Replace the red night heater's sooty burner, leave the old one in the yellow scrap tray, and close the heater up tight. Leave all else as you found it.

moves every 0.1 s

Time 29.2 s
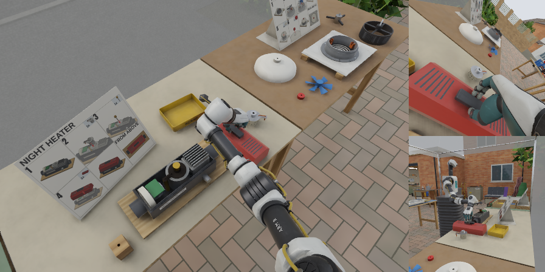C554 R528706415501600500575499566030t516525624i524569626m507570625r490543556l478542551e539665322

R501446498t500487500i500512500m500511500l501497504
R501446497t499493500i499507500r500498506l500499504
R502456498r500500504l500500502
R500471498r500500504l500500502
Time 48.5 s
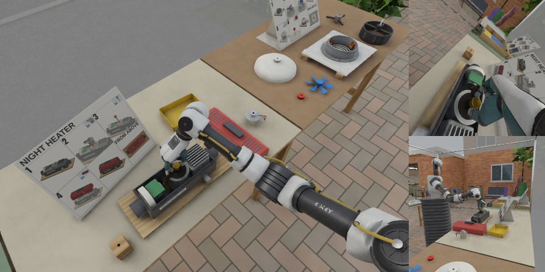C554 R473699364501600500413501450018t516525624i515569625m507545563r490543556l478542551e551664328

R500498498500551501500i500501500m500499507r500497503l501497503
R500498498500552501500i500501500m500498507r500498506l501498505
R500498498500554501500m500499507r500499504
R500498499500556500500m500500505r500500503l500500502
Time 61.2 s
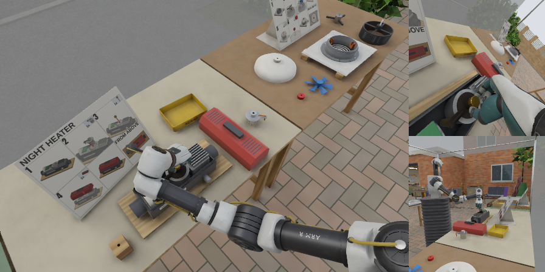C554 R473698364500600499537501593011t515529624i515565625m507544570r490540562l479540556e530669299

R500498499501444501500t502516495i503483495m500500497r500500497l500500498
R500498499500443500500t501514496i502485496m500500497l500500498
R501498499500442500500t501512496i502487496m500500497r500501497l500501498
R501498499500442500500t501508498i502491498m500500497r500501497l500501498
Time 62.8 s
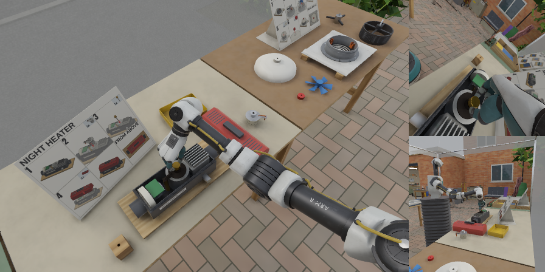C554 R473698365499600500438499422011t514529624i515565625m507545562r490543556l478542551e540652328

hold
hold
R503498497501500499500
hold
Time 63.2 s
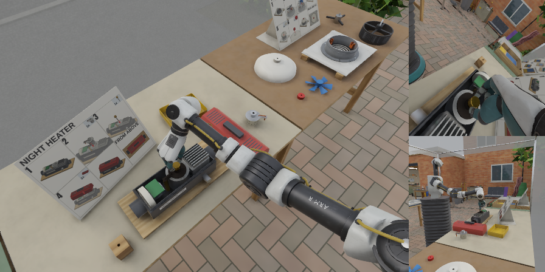C554 R473698365499600500442499419011t514529624i515565625m507545562r490543556l478542551e538650328

hold
R502497498500500500500
hold
hold
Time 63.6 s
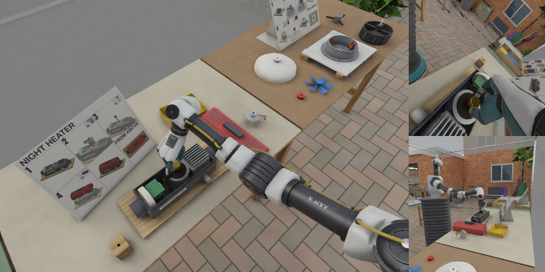C554 R473698365499600499443499418011t514529624i515565625m507545562r490543556l478542551e537650328

R502498497
Ri503482494
Rt502509498i502491498
Rt500499500i500501500
R503499498501508499500t500498500i500502500
R503499498501520499500t500496500i500504500
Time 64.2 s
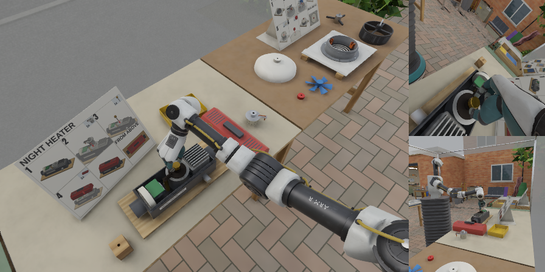C554 R473698364500600500440500420014t513526624i515566625m507545562r490543556l478542551e539652328

R503499499500529499500t501495500i500506500m500499503r500499502l500499502
R502498499500538500500m500498507r500499504l501498503
R500498499500545500500m500498507r501497505l501497504
R500499498500550501500t501499500m499499507r500499506l501499505
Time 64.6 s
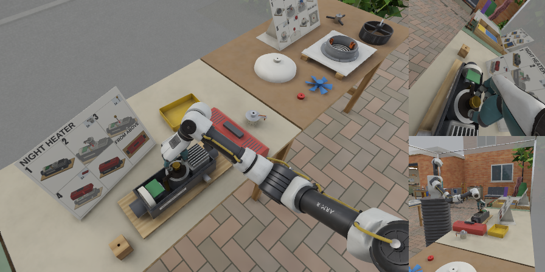C554 R474698364501600500409501459021t514522624i515572625m507543569r490541560l479540554e554666328

R500498498500552501500t501500500m499500505r500500504
R500498497500553500500r500500504l500500503
R500498498500555500500r500500502
R500498499501557500500m500501501r500500502l500500502
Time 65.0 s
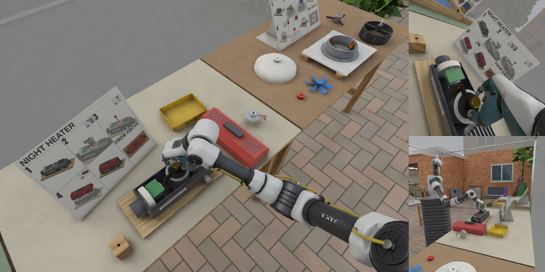C554 R473698364500600499405500532021t515522624i515573625m506543573r490540565l479539558e560677319

R500499499501558500500r500500501l500500501
R499499499501558499500
R500499499500559499500m500500501
R500498498500558499500
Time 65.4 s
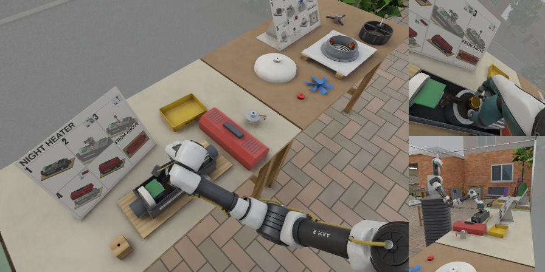C554 R473698364499600499459500591021t515522624i515573625m506544574r490540566l479539559e547680304

R500498498500559499500
R500498498500557498500
R500498498500555498500
R501498498500550498500t500505500i500495500
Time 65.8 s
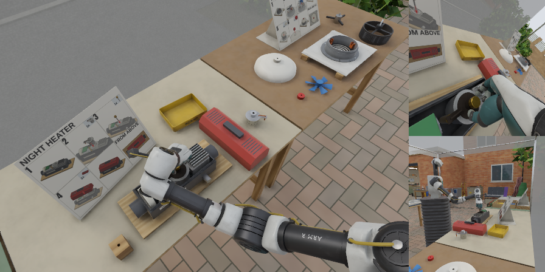C554 R473698364499600499537501593021t515522624i515573625m506543574r490540566l479539559e530669299

R501497498501542499500
R501497498500532499500t500505500i500495500
R502497498500517500500t500504500i500494500
R502497499500507500500t500504500
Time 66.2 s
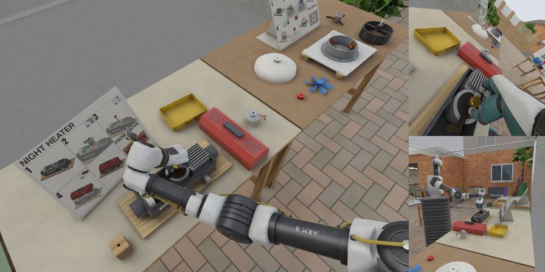C554 R473698364500600500574500567013t515527624i515567626m506543574r490540566l479539559e521656301

R502498499500501500500t500501500
R501498499500498500500t501507498i501493498m500500499r500500499
R501499498500492500500t501515495i502486495m500500497r500500497l500500497
R501498498500483500500t502521493i503481493l501500497
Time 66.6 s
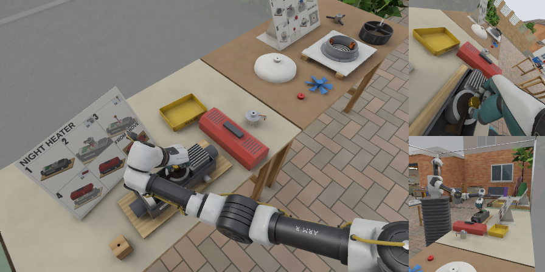C554 R473698364500600500572500569011t516528624i515565625m506543573r490540565l479539559e521657301

R501498499500470500500t501520494m500500497r500500497
R501498499500458500500i503481493m500500497r500500497l501501498
R500498499500450500500m500500497l500500498
R500498499500445500500i503481494m500500497r500500497l500500498
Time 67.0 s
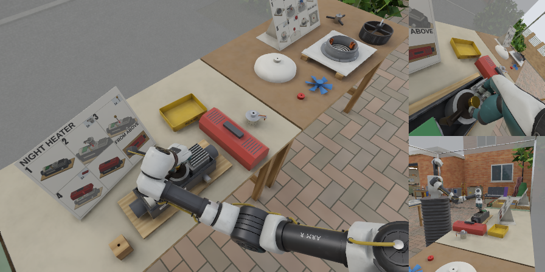C554 R473698364500600499527501596010t516529624i515565625m506544569r490540561l479540555e532671299

R500498499500443501500m500500497l500500498
R500497499500442501500m500500497r500501497l500501498
R500497499501443500500
R500497499501442500500m500500497r500501498l500501498
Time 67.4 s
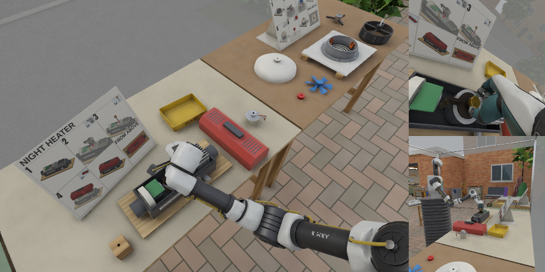C554 R473698365501600500449500586010t515529624i516565625m506544566r490541558l479540553e549680305

R501497498500442501500
R501497498499442501500
R501497498499444500500m500501499r499501499l500501499
R501497498499444500500
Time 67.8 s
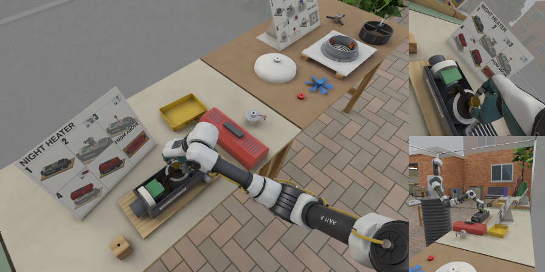C554 R473698364501600501403500523010t515529624i516565626m506544563r490542557l478541551e560676321

R501497498499446500500
R501497498499447500500
R501497498499450500500
R501498499499455500500
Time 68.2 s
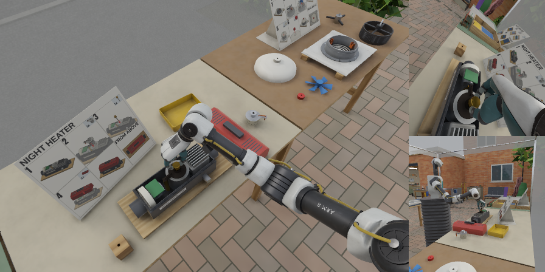C554 R473698365500600500413500450010t515529624i516565625m506545563r490542556l478542551e551664328

R501498498500464500500
R501498498500473500500
R502497498500483500500
hold
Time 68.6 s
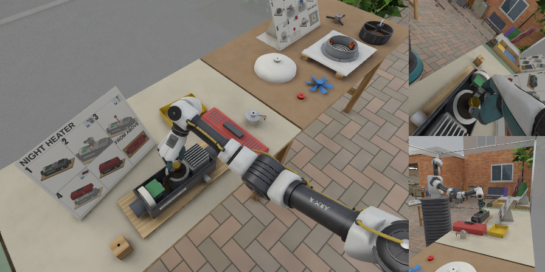C554 R473698365500600500439500421010t515529624i516565625m506545563r490542556l478542551e539651328

hold
hold
Rt502515496i502484495
R501497498501501500500t501506499i501494499
R501498498501511500500t500499500i500501500
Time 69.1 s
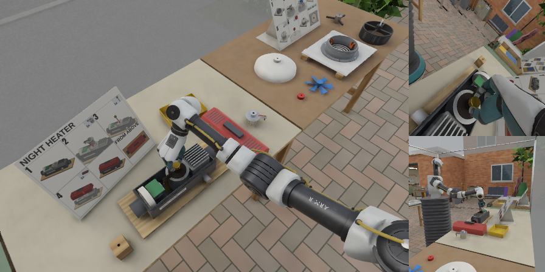C554 R473698365500600500440500420011t515529624i516565626m506545563r490542556l478542551e538651328

R502498499500523500500t500497500i500503500
R502498498500532500500t500496500i500505500
R501498498500541500500t501494500i500506500m500499505r500498503l500499501
R500499498500547500500t500496500i499505500m500500506r500498506l501498505
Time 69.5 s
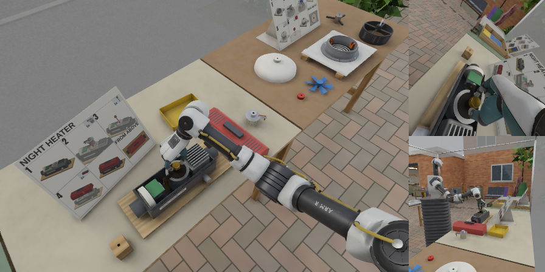C554 R473698365501600501413501451018t515524624i516570626m506544564r490542557l478542551e552664328

R500499498500551501500i499502500m500500506r500500505l500499504
R500498498500552501500m500500506r500500503l501498504
R501498498500554501500m500499505r500500502l501498503
R500499498500555500500m500500502r500500502l501499503
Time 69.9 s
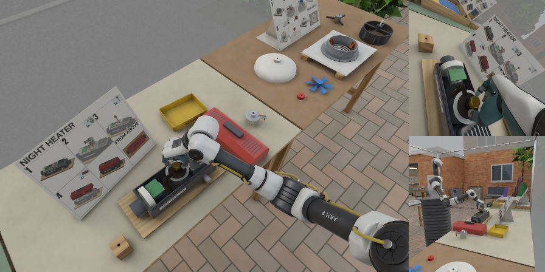C554 R473698364500600500402500521021t515522624i515573626m506544572r490540562l479539556e561675321

R500499499500557500500m500500502r500500502
R500499499500558499500r500500502
R500499499501558499500r500500502l500500501
R499499498501558499500l500500501
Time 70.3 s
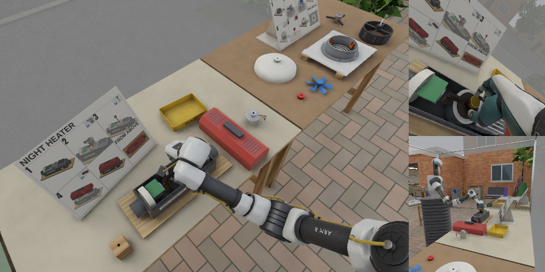C554 R473698365499600499448500585021t515522624i515573626m506543574r490540565l479539558e550681306

R499499498500558499500
R500499498500559499500
R501499498500556498500
R501498498500554498500t500501500i500497500
